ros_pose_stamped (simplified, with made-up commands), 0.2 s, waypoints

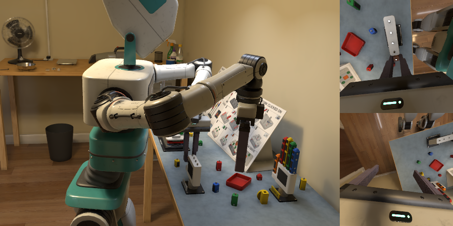R 430 -281 1117, 0 0 -100, 19 98 0, 128. L 301 55 941, 0 1 -100, -98 -22 0, 21. Base. Camera 242 -1217 1553, -2 95 -32, 100 4 5
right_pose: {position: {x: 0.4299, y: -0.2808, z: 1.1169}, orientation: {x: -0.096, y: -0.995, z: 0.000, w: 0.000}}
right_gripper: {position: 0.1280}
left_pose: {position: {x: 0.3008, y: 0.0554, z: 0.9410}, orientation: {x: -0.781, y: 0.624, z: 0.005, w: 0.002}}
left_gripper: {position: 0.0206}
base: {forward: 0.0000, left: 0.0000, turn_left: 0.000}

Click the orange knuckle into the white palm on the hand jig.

right_pose: {position: {x: 0.4299, y: -0.2807, z: 1.1169}, orientation: {x: -0.096, y: -0.995, z: 0.000, w: 0.000}}
left_pose: {position: {x: 0.3007, y: 0.0555, z: 0.9290}, orientation: {x: -0.781, y: 0.625, z: 0.003, w: 0.002}}
left_gripper: {position: 0.0000}
base: {forward: -0.0001, left: 0.0000, turn_left: 0.000}
